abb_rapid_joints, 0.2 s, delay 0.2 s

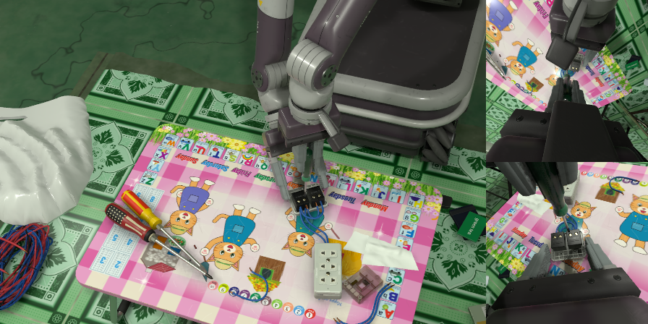R joints -5 46 82 30 -49 -33 -159, 541 -52 276, 60 47 -65, 61 -79 -1, 67. L joints -25 62 16 50 0 48 -118, 562 -41 390, 6 -2 -100, -61 79 -5, 17. Torso joints 256. Camera 1347 201 1429, -56 -26 -78, -34 94 -7
T_ROB_R: MoveAbsJ [-5.2,46.5,82.3,30.0,-48.6,-33.4,-158.8], vmax, fine, tool0;
T_ROB_R: g_MoveTo 67.0;
T_ROB_L: MoveAbsJ [-24.7,61.7,16.2,50.2,-0.4,48.2,-117.7], vmax, fine, tool0;
T_ROB_L: g_MoveTo 17.2;
Set_torso [255.8];

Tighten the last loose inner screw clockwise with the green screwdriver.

T_ROB_R: g_MoveTo 54.7;
T_ROB_L: MoveAbsJ [-24.8,63.3,16.2,49.4,-0.4,47.4,-117.7], vmax, fine, tool0;
T_ROB_L: g_MoveTo 0.2;
